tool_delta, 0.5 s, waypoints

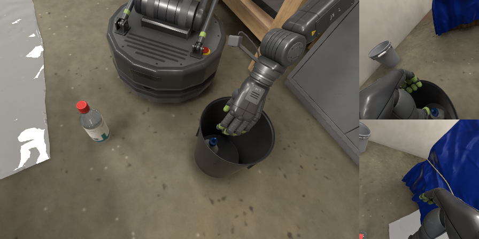R -374 188 305, 0 100 0, -33 0 -94, 96, tips 15 -12 123, 21 106 124, 4 106 125, -13 107 122, -28 104 102. L 166 476 274, -20 98 7, 33 0 95, 49, tips 15 -14 124, 21 -79 125, 4 -79 125, -12 -79 122, -27 -81 109. Camera 807, 7 87 48, 100 -8 0

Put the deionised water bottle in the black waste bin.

R500500500 L634474500499495513501t500500500i500499500m500499500r500500500l500499500
